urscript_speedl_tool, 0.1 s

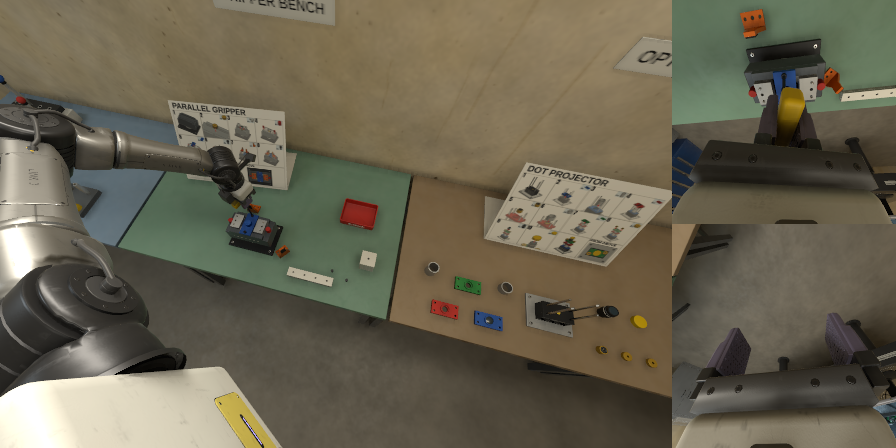R 469 533 -236, 0 100 0, 71 0 -71, 94. L -288 735 438, 0 100 0, 84 0 -53, 17. Base. Head 45 64. Camera 941, 0 90 44, 100 0 0

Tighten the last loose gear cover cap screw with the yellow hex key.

speedl(in_tool([0.000, 0.000, 0.000, 0.00, 0.00, 0.00]), a=5) # right
rq_move(0) # right
speedl(in_tool([0.000, 0.000, 0.000, 0.00, 0.00, 0.00]), a=5) # left
rq_move(232) # left
set_base([0.000, 0.000, 0.00])
set_head([0.00, 0.00])
